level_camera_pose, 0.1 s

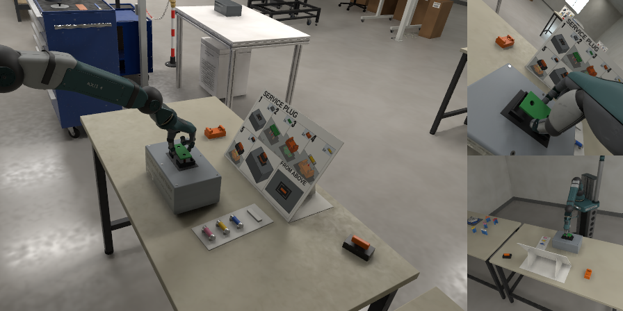R -104 666 1046, -2 100 6, 86 -1 51, 23, tips 15 21 124, 15 72 125, 6 44 67. Base. Camera 816, 5 54 84, 100 -9 0
R474667511498600506586499551023t500500500i500500500m500500500 B500500500

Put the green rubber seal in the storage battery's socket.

R474667511498600506586499552007t499506499i501495499m500500499
